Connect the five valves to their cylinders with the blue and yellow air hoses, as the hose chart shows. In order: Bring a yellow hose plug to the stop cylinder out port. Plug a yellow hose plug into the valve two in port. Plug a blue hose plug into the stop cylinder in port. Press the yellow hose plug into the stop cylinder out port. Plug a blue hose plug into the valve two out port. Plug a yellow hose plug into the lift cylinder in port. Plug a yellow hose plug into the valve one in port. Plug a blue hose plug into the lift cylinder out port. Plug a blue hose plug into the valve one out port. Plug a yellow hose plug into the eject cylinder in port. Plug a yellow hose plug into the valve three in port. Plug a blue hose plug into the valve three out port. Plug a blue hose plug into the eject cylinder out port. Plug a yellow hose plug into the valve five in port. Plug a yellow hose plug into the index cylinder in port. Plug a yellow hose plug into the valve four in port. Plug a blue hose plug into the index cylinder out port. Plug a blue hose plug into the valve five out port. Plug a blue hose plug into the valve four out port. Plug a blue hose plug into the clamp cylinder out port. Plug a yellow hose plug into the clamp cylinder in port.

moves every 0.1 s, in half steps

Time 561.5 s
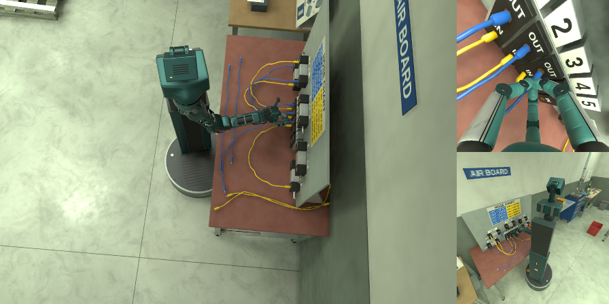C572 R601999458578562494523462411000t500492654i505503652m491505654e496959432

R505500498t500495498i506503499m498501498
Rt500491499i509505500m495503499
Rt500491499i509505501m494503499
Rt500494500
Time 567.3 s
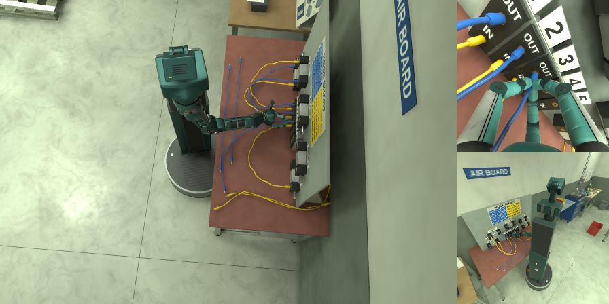C572 R602999458594533493510453412002t500489652i506503651m491505651e488961431

hold
hold
hold
hold
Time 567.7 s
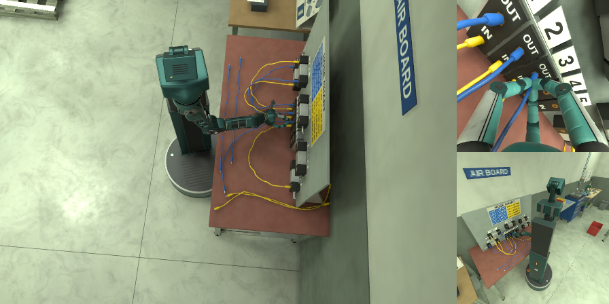C572 R603999458594533493510453412003t500489652i506503651m491505651e489961431

hold
R510496497t500504498i497499498m505497498
R503496497t500501500i502501500m501500500
R496496499t500497500i507504501m496502501
R488492502500500500500t500495500i508505502m495503501
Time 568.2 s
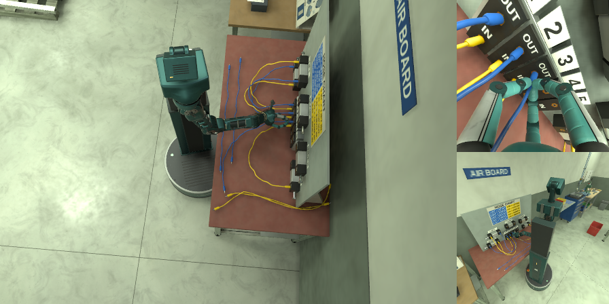C572 R602999457594533493510453412005t500487652i507504651m490506652e488961431

R482474502500498504500t500496500m495503501
R473456498501498509500
R465454491500502515500m499501500
R458460481502508518500
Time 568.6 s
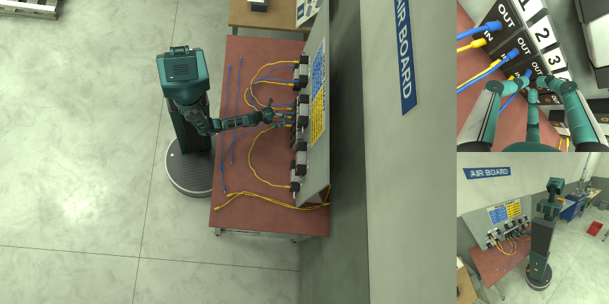C572 R598999457593537494513454412016t500484652i513508652m486508653e482963430

R446468464503518519500
R435476447503526519500
R432486439502530516500
R431494436502532512500
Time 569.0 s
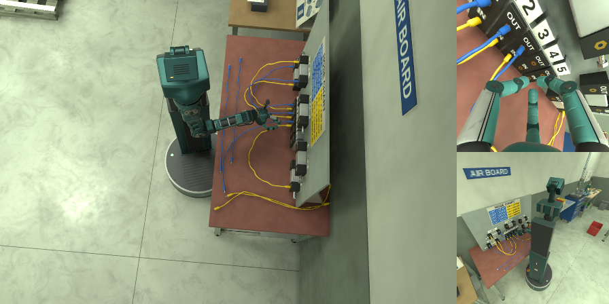C572 R584994447584551481505457410016t500483652i514508652m486508652e472964427

R433502435503532510500
R436508434502532507500
R438514433500532504500
R439520431501532503500
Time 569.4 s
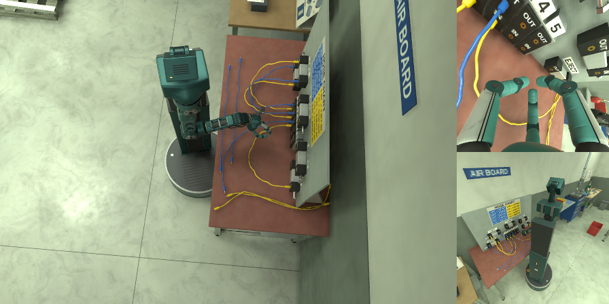C572 R572995434575556465489459410016t500483652i514508652m486508652e460964424

R442522430501532503500
R442522430501534503500
R443524432501534503500
R444524435501532503500
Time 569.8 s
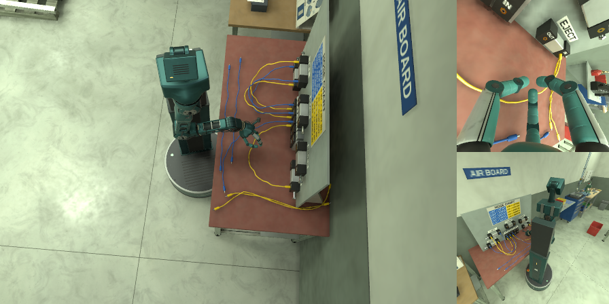C572 R558999417562558448466459415016t500483652i514508652m486508652e450962424

R445524438502530501500
R446524440502528501500
R446524446501526503500
R448522452501524503500
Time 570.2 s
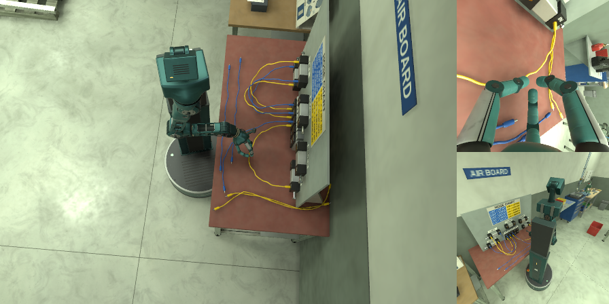C572 R546999404550560437450460423016t500483652i514508652m486508652e442960425

R451518455501522503500
R453516456501520503500
R454516458502520501500
R455518461502520501500
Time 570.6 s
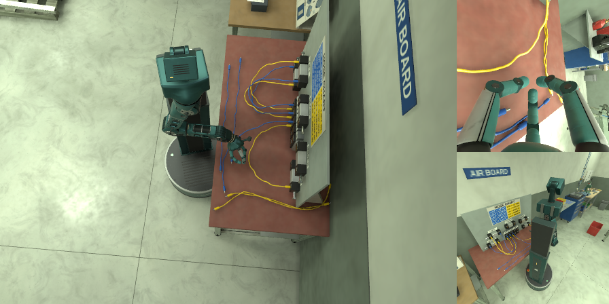C572 R535999394539561431440461431016t500483652i514508652m486508652e437958429

R455516461499518502500
R458516460499518502500
R460518461500518500500
R462520461502518501500
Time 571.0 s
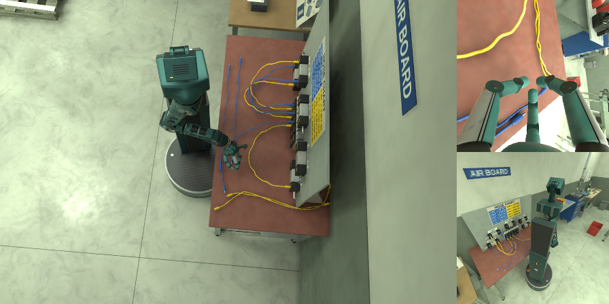C572 R526999386529562427431461439016t500483652i514508652m486508652e435957435

R461520463502516501500
R462518466500516500500
R469514475500512500500
R484508487
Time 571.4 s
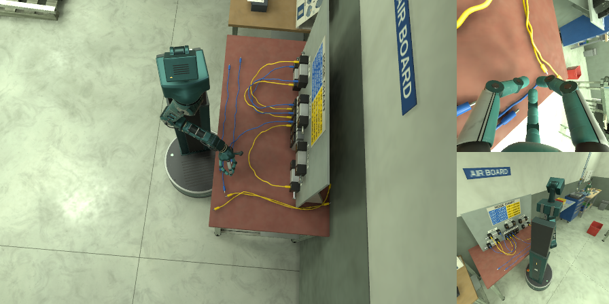C572 R519999379521563425425461446016t500483652i514508652m486508652e436956442

hold
hold
hold
hold
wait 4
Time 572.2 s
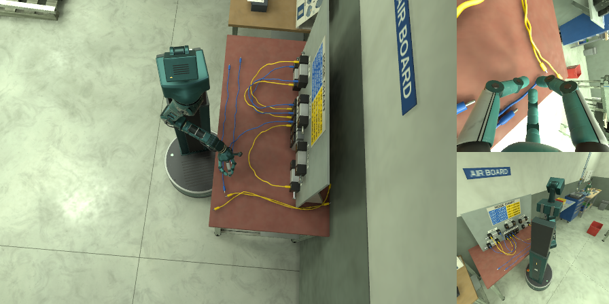C572 R518999378521563425425461447016t500483652i514508652m486508652e436956442

B497500500
B487500501
B472500503
B458500505
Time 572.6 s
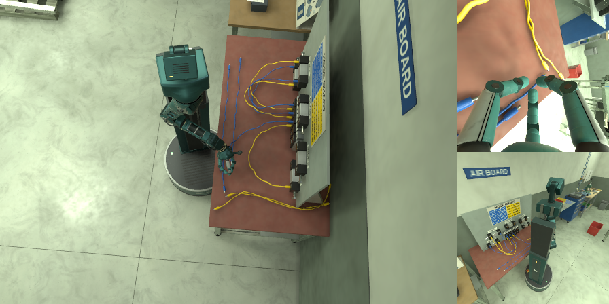C572 R517999382521563425425461446016t500483652i514508652m486508652e435956448

B448500506
B442500507
B441499507
B447499507
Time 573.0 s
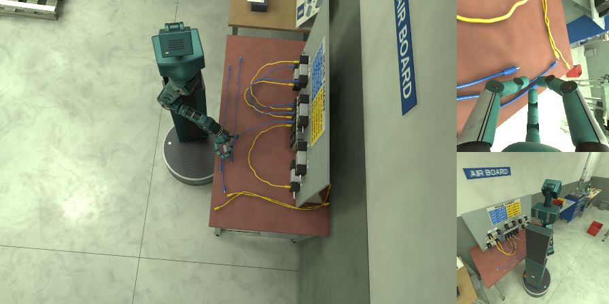C572 R512999408522563425426461445016t500483652i514508652m486508652e430956470

B457500504
B470500501
B485500501
hold
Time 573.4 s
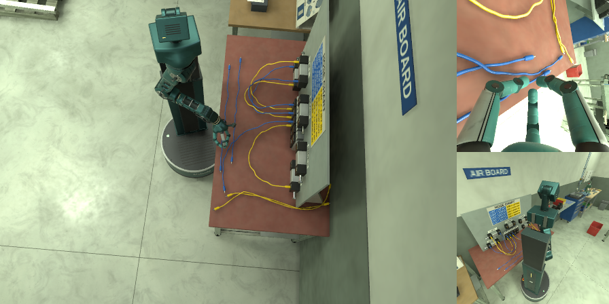C572 R509999421523562425426461445016t500483652i514508652m486508652e426956483

hold
hold
hold
hold
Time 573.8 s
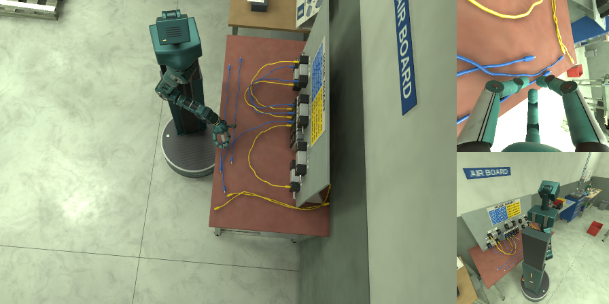C572 R510999420523563426427461444016t500483652i514508652m486508652e426956482

R510500497500502500500
R521502485500506500500
R538504468500510500500
R544508453500512500500
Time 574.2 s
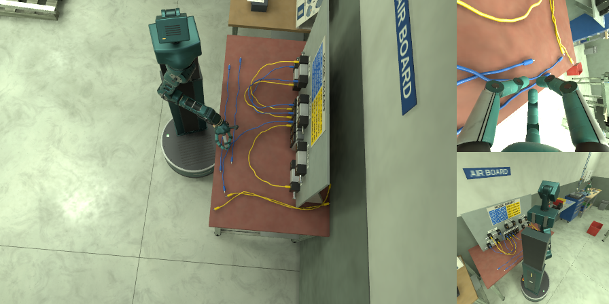C572 R512999419521563425425461447016t500483652i514508652m486508652e431959480

R532510435500514500500
R509510422500512500500
R496508412500510500500
R491506408500508500500
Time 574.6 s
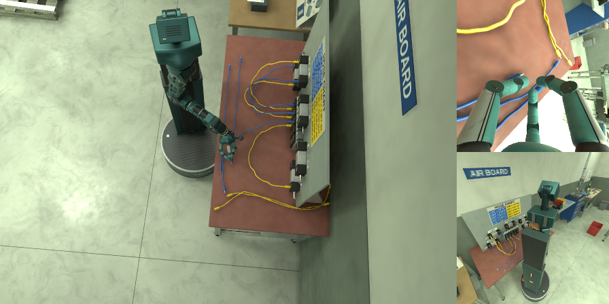C572 R517999404514563423420461454016t500483652i514508652m486508652e444962477

R489504414
R487504424500502500500
R483506433500502500500
R479504438
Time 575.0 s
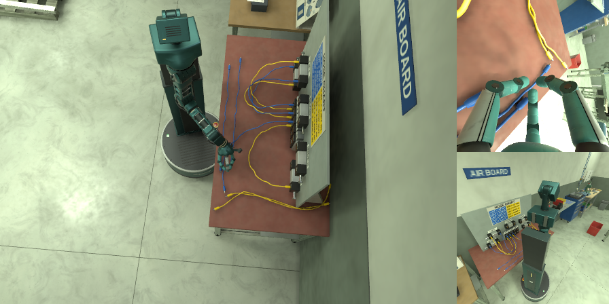C572 R514999385512563423419461456016t500483652i514508652m486508652e453964473

R475504443500502500500
R475506449
R477506459
R483502467
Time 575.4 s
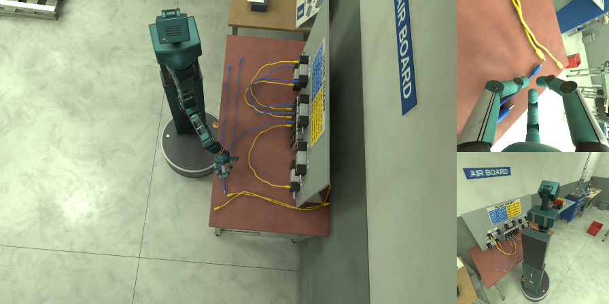C572 R510999374511563423419462457016t500483652i514508652m486508652e457964468

R487500480
R491500490
hold
R498500499
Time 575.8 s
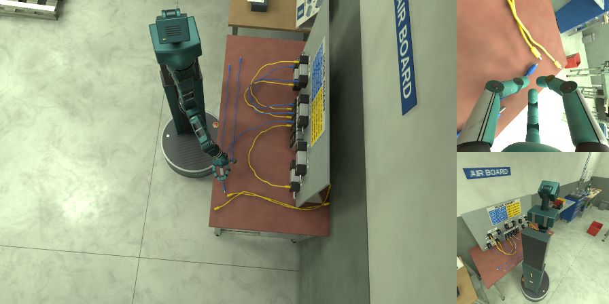C572 R508999371511563423419461457016t500483652i514508652m486508652e458964466

hold
hold
R501502496i499500500
R503506493t500501500i500500501m501500500
R505510487i500500501
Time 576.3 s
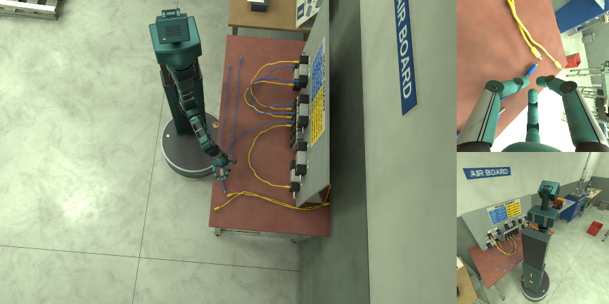C572 R508999371511563423419461457016t500484652i514508653m486508652e459964465

R507510481502502501500i501500500
R507514481
R507516483i500500499
R505516487
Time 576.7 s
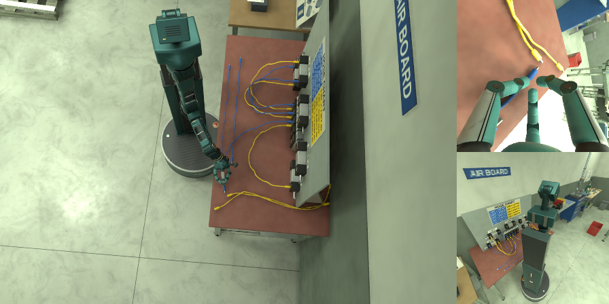C572 R509999367510563423418461457015t500484652i514508653m486508652e461964461

R504514489
R501514492
R500512496
R499508497
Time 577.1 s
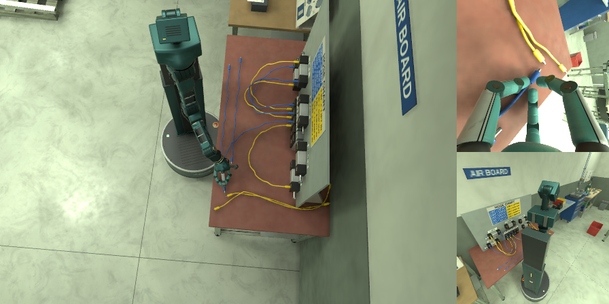C572 R510999365510563423418461457015t500484652i514508652m486508652e462963458

R501504498
R500504500
hold
hold
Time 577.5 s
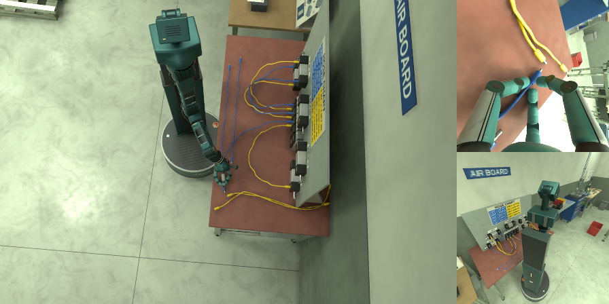C572 R510999365510563423418461457015t500485652i514508652m486508652e462963458

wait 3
R500502500
hold
hold
R500502500
hold
Rt500499501
Rt500498501
hold
R502502501
Rt500504500i496498500m504498500
hold
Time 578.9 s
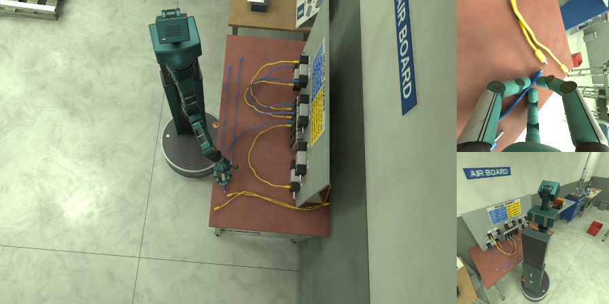C572 R510999365510563423418461457011t500487652i512507652m488507652e462963458

R500502500m504498500
Rt500504500i496498500m504498500
R500502500t500504500i496498500m504497500
Rt500505500i496498500m505497500
